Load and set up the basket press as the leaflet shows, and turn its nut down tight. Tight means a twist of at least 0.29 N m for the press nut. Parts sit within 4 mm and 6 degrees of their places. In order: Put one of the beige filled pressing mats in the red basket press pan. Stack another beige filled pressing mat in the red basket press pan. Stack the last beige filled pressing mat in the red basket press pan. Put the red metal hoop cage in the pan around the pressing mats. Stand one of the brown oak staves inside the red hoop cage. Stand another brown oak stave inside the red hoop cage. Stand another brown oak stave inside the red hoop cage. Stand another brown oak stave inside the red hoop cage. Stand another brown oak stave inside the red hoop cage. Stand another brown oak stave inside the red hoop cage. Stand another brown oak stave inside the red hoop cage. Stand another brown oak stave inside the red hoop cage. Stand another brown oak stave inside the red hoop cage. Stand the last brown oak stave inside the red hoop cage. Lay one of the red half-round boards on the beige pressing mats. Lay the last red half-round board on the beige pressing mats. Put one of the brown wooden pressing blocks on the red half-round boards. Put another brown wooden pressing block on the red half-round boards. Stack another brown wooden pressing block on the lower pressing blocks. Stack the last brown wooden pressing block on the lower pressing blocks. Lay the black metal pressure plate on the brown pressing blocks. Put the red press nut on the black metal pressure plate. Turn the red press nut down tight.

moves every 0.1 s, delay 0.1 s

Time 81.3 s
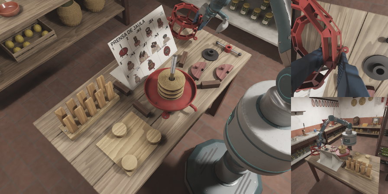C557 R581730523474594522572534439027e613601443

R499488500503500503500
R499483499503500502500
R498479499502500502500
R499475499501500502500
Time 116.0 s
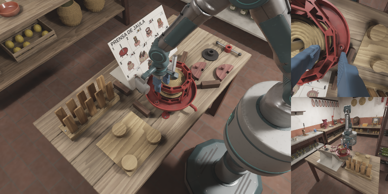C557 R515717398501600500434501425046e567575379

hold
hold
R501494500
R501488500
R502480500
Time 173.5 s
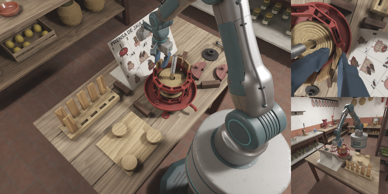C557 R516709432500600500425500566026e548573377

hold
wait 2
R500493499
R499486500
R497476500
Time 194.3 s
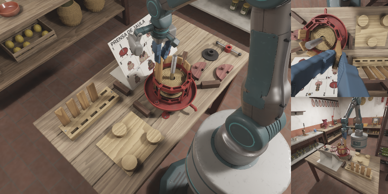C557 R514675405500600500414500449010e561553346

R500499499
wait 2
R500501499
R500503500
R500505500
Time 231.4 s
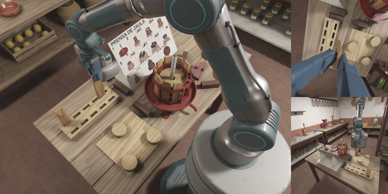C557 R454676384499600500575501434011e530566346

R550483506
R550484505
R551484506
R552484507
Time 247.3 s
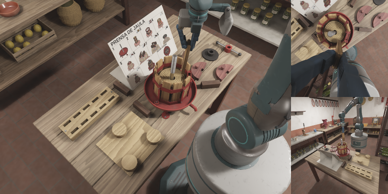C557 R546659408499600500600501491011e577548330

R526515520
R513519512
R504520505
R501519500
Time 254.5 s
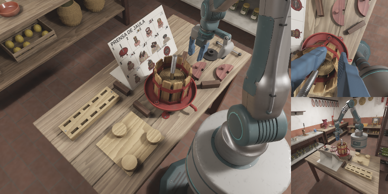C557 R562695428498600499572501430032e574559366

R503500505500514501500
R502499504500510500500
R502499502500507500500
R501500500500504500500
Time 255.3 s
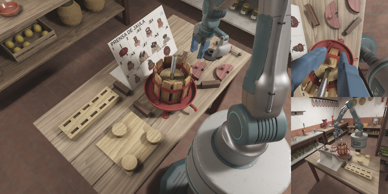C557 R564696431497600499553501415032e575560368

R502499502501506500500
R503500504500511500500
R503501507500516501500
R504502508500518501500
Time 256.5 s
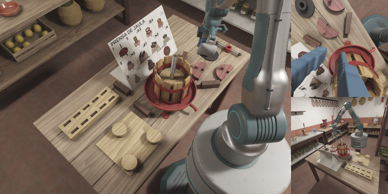C557 R567699440495600502485502401032e576564374

R503503507501520500500
R503503506501519501500
R503503506501519501500
R503503506501519500500
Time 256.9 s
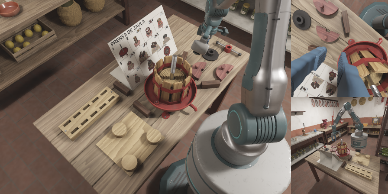C557 R568701444496600505457502410032e577565377

R503503506501519500500
R503503506501520500500
R504503506501520500500
R503504506501519500500
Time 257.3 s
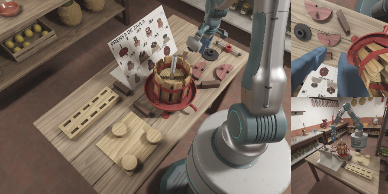C557 R570703447498600507433503426032e577567379

R503505506501519501500
R502505506501519500500
R503504506501520500500
R502504506501520500500
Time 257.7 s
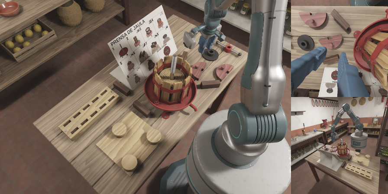C557 R571706450499600508414504448032e577569382

R502504505501519500500
R502505505501519500500
R502504506501519500500
R502505506501519500500
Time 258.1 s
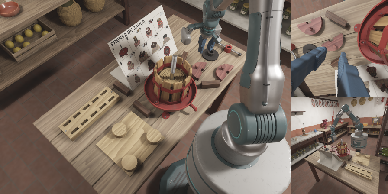C557 R572708453502600509403504476032e576571385

R502505505501519500500
R502505505501520499500
R502505505501520499500
R502507505501519500500
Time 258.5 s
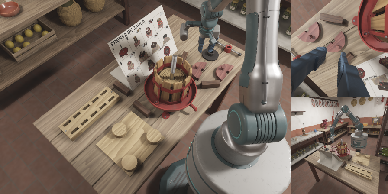C557 R572711456505600509400505505032e575574388

R502506505501519500500
R502506505501519499500
R502506504501519499500
R502506505501520500500
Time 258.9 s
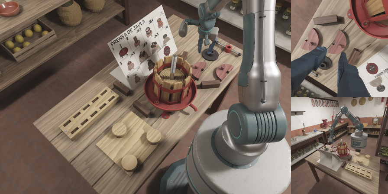C557 R573714459508599507406505533032e574577391

R502506505501520500500
R502507504501519499500
R501507504500519499500
R501508504500519499500
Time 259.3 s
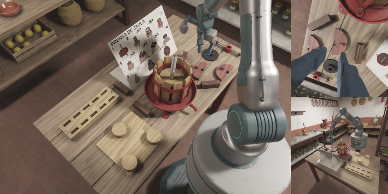C557 R574718461511599505419505559032e574581395

R501509505501520499500
R501509504501520499500
R501508504501519500500
R501508504500519500500
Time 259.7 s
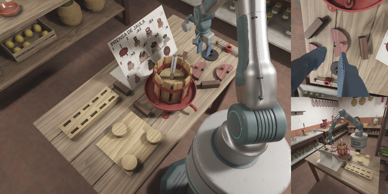C557 R574722464513599502440506580032e573586399

R501509504500519499500
R500511503501519499500
R500511502501519499500
R501511502500520500500
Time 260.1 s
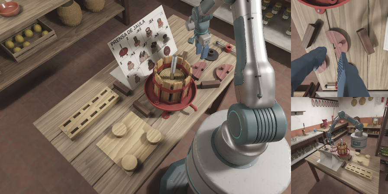C557 R574727466514599499465506594032e572591402

R501512502500520500500
R501514502500519499500
R500514503500519499500
R501518502500517499500
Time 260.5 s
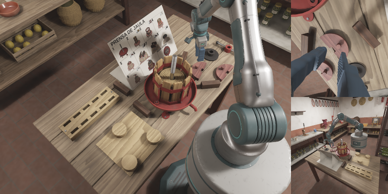C557 R575733467514599494494507600032e572597406

R502521502500514500500
R502521501501508500500
R502517499501503500500
R501509498
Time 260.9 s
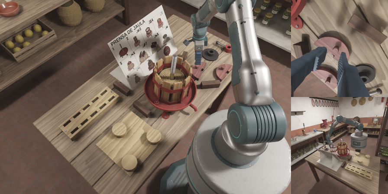C557 R575742468513599491511507599032e573605411

hold
hold
R500502498
R501507498
R502514497
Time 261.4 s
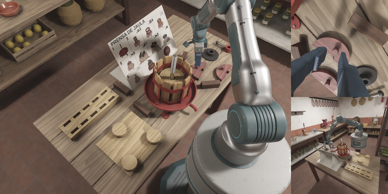C557 R575744468513599492511507599032e573607412

R503517497
R502515497
R501510497
R501507497
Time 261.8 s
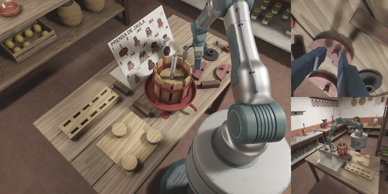C557 R576751467513599492511507599032e573612414

R501505497
R501503498
hold
R500499499500500500468
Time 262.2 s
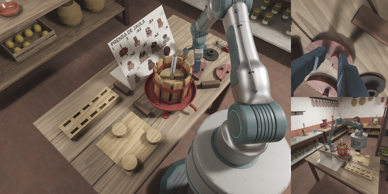C557 R577754467513599492511507599032e573614414

hold
hold
hold
hold
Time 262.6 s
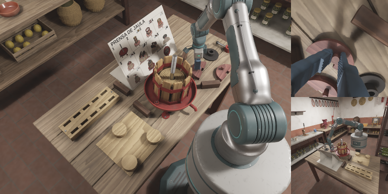C557 R577753467513599492511507599017e573614414

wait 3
R501495499
R501489499
R500480498
R499473498
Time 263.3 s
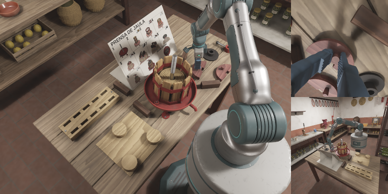C557 R577752467513599492511507599017e573612414

R498464500
R498459501
R496455501500502500500
R494453501500503500500
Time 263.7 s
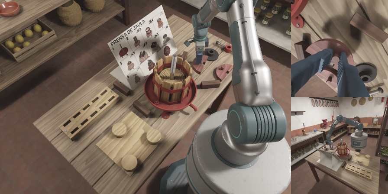C557 R576738467513599492511507599017e573603410

R491452501500504500500
R488452499499504500500
R484454498499505501500
R480456497500505501500
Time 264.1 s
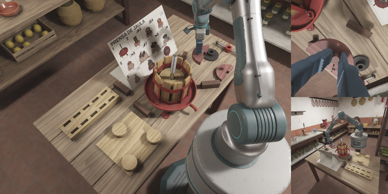C557 R572719468512599491517507598017e572591403

R477460494500506500500
R473462491500506500500
R469467489500506501500
R465471486500506501500
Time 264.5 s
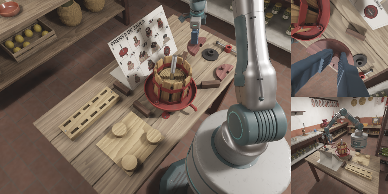C557 R563702466511599491525506597017e569582395

R463477483500506501500
R462482480500505500500
R462486477500505500500
R463488474500505501500
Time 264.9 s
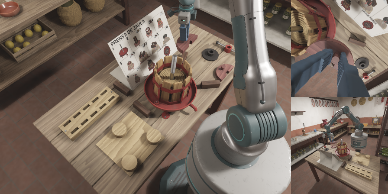C557 R547692459509599490533506594017e562577388

R464491470500504501500
R466494468
R469499465
R473503462499501501500
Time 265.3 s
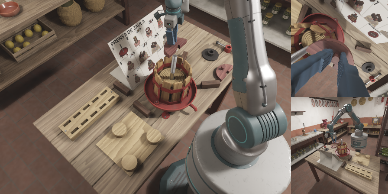C557 R532689447509599491538505592017e556572380

R480504464
R488504468
R496503476
R500503484
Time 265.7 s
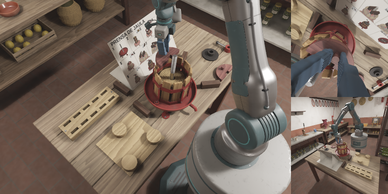C557 R523691433508599490539506592017e553568373

R501501492
hold
hold
R503499496
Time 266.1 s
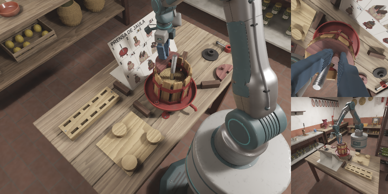C557 R523692429508599490539507592017e553567372

R505500494
R508502492
R509506491
R506514493
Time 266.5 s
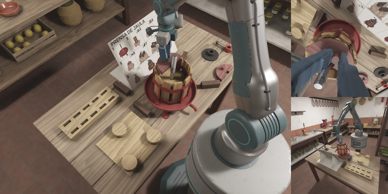C557 R525694427508599490539507592017e554566371

R502520497
R500520499
R500516499
R501511498
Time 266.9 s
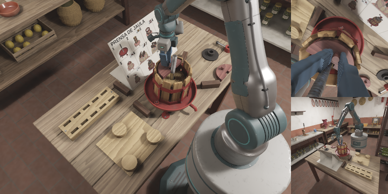C557 R526702426508599489539507592017e552569374

R501507498
hold
R500500498
hold
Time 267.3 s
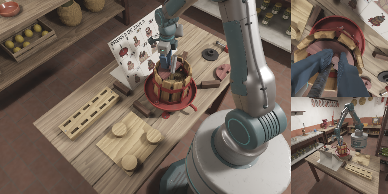C557 R526705426508599490539507592017e551570376

hold
R500501499500499500500
R500504499
R500507499500499500500
R500509499
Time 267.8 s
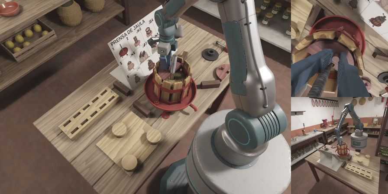C557 R526707426508599490538507592017e551571377

R500510499
R500510499
R500507499
R500505498
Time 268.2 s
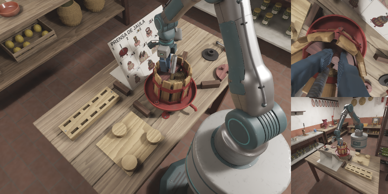C557 R526712426508599489537507592017e550573379

R500504498
R500502498
hold
hold
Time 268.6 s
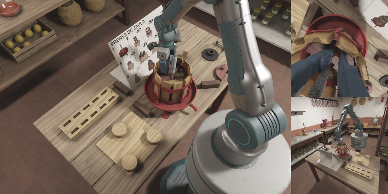C557 R526713426508599490538506592017e549574380

R500500499500499500515
R500500499500499500507
R500500499500500500500
hold
hold
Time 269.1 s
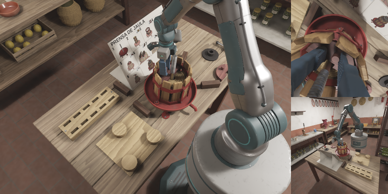C557 R526713426508599490537506593029e549574380

hold
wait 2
R501496499
R501492500
R501489500
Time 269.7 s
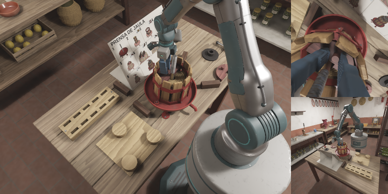C557 R526713426508599490537506593024e549574380

R500487500
R499481500
R499475501
R501469505
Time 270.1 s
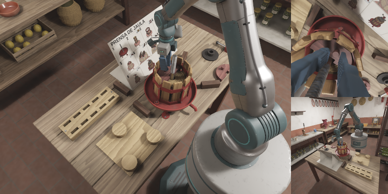C557 R526706427508599490537506593024e551572378

R506467511
R517474521
R529485529500500500508
R537495532
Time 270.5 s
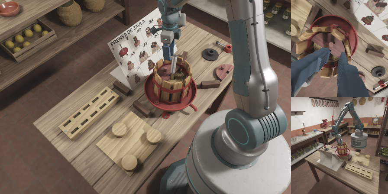C557 R531695434508599490537506593024e555568374

R541500531500500499500
R542503528
R542505524
R544508522500499499500
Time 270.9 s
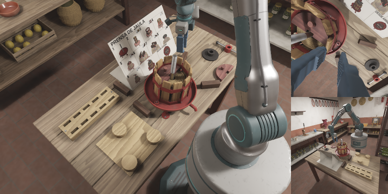C557 R548696447508599489537507593032e562571382

R546510521
R545513520
R544515518
R544516516501499499500
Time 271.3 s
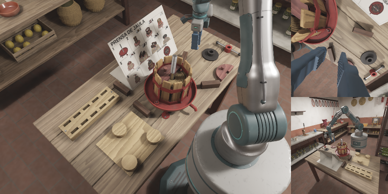C557 R567701457508599489536507593032e571576389

R544518514
R544520512
R544523510500500499500
R543526508
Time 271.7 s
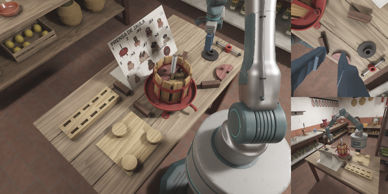C557 R585709463509599489536507593032e580583397

R542529506500499499500
R539531503
R537533501
R532536499501500499500
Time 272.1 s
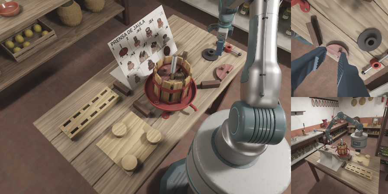C557 R603723466509599488535508593032e589592404

R527538497
R519535496
R513529496
R507521497
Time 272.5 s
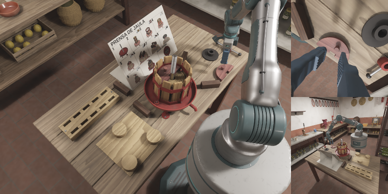C557 R613738466510599488535508593032e596603409

R503514497
hold
hold
R500499499
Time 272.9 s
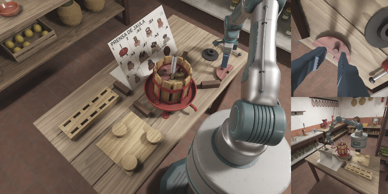C557 R615744465510599489535507593032e597608411

hold
hold
R499502499
R499506498
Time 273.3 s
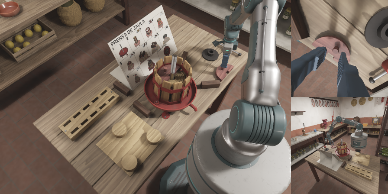C557 R615744465510599489535507593032e597608411

R499512497
R500514497
R500514497
R501511497
